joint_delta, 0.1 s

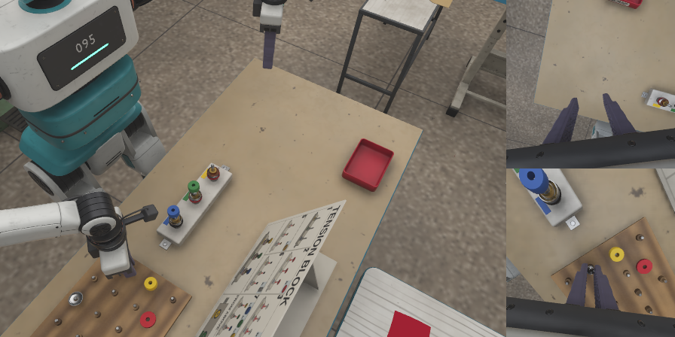R joints 106 51 -121 114 -89 69 7, 409 -240 33, 0 0 -100, 80 -60 0, 13. L joints 122 73 -103 114 106 -102 71, 374 351 219, 0 0 -100, 49 -87 0, 50. Torso joints 378. Base. Camera 801 -361 915, -30 48 -83, 82 58 3

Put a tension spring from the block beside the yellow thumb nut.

R495499498500494495502497 B500500500
